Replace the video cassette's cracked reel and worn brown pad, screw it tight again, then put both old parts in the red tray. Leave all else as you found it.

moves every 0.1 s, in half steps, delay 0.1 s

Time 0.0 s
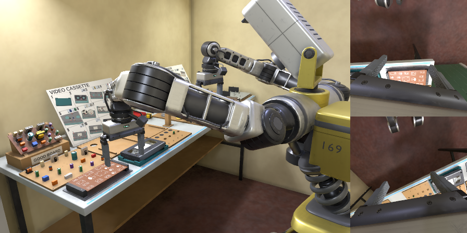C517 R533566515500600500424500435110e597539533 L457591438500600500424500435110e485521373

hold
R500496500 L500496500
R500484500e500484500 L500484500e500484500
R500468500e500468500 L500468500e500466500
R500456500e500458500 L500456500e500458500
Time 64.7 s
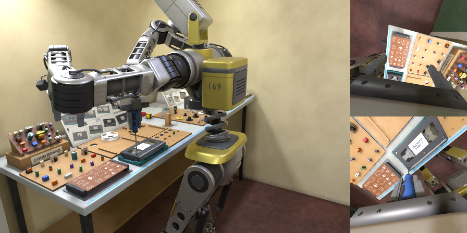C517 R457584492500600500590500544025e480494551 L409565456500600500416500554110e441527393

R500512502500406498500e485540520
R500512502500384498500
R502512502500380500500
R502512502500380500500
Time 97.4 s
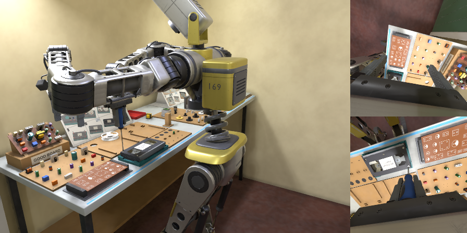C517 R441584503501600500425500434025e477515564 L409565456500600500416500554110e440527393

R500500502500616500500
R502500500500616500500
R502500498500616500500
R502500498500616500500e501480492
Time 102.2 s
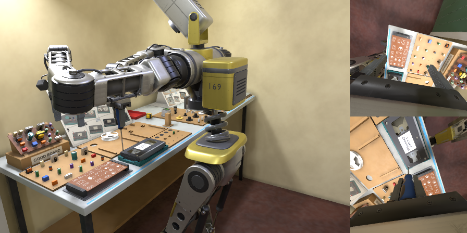C517 R441584502501600500569500428025e476519564 L409565456500600500416500554110e441527393

R500494500500548500500
R500490502500592502500
R503490506500612502500e505480509
R507492511500616500500e505478509
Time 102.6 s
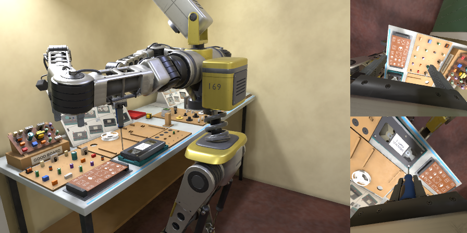C517 R441583503500600500517500401025e476517565 L409565456500600500416500554110e441527393

R512494520500618500500e508480517
R517496526500618500500
R522498533500616500500
R526498537500616500500
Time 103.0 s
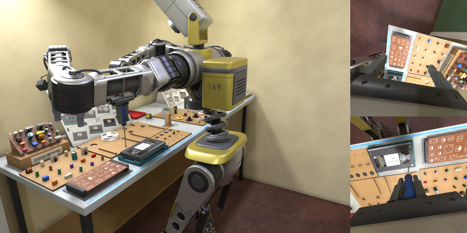C517 R445582509500600500434500425025e479513570 L409565456500600500416500554110e441527393

R527498540500616500500
R529498544500616498500
R533500546500618500500e529472542
R534500549500618500500e533468542
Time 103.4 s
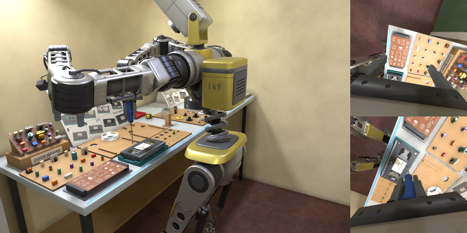C517 R451582518500600500400500505025e484508580 L409565456500600500416500554110e441527393

R534500551500616500500
R534500551500616500500
R531500546500616500500
R527502540500616498500
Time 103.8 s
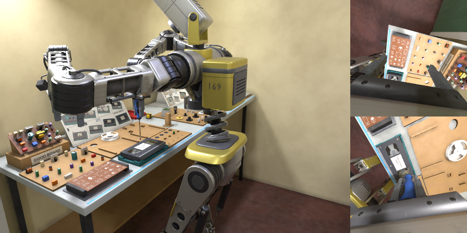C517 R459582529500600500441500581025e492502589 L409565456500600500416500554110e441527393

R524504535500618498500e528474520
R520504533500618500500
R517504528502616500500
R514504520502616498500
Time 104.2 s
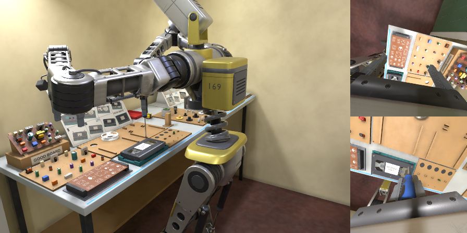C517 R464582536500600500527500596025e498497592 L409565456500600500416500554110e441527393

R507506511500616498500
R502506504500616500500e502476486
R500508502502616500500
R498510500502608500500
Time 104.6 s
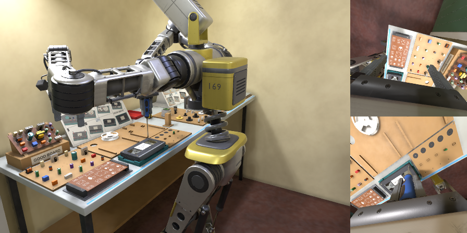C517 R464584538500600500592499539025e499493590 L409565456500600500416500554110e441527393

R498514500500568500500
R500514500
R500516500
R500518500500492500500
